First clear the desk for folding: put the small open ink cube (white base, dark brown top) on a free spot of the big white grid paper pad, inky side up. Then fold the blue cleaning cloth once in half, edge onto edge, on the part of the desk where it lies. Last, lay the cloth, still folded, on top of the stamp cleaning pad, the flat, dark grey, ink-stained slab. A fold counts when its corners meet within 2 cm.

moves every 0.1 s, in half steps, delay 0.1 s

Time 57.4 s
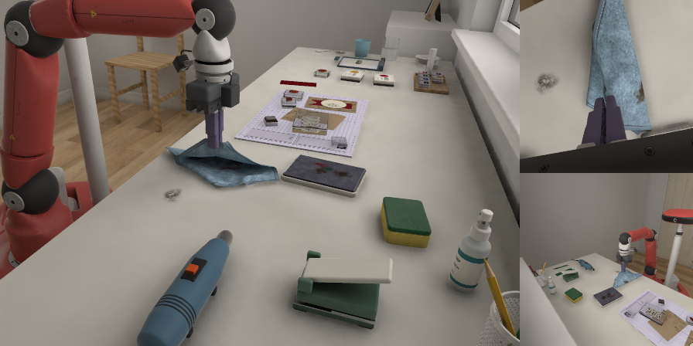C528 R480581429500600500543500590002e396534450

R467502432
R467504432
R467506434
R467510434
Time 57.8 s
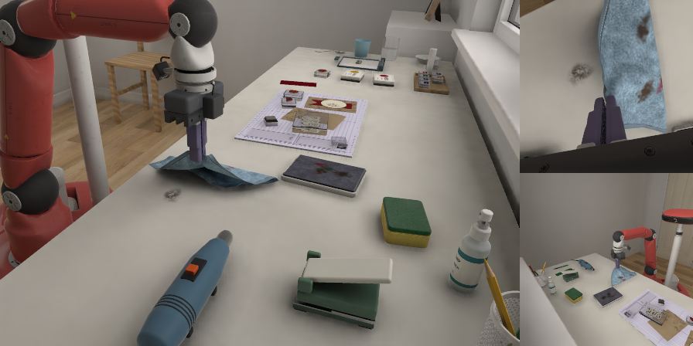C528 R474582415500600500543500590002e394533447

R469512435
R469514435
R469516435
R469518435498498500500
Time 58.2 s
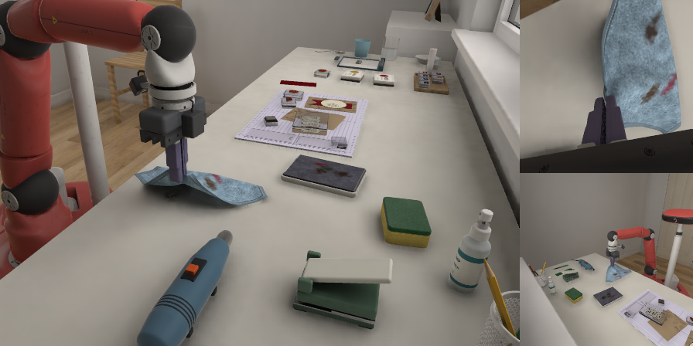C528 R468585400500600500543500590002e393533444

R471520435498496500500
R473522436500496500500
R475526436500494500500
R476528438500492500500
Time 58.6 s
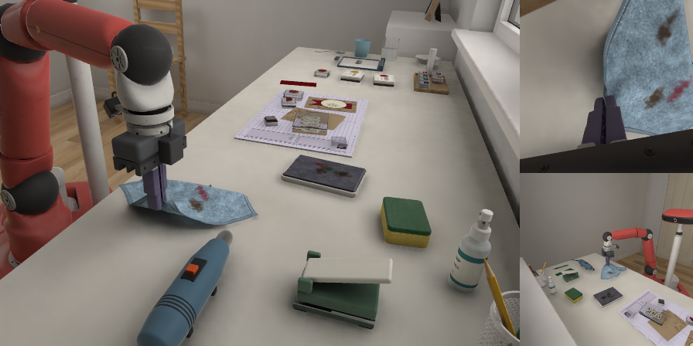C528 R462589386500600500541500591002e394534441

R477528445500492500500
R482524454498492500500
R488514474
hold
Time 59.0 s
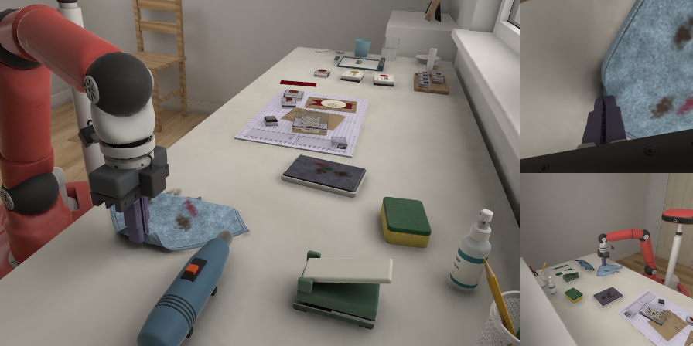C528 R458595374500600500536500593002e396536436

R498498501
hold
hold
hold
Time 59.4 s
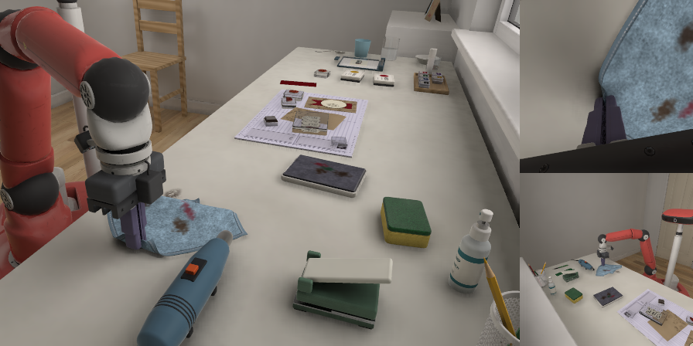C528 R458596373500600500535500594002e396536435

R498498501500500500524
hold
hold
hold
hold
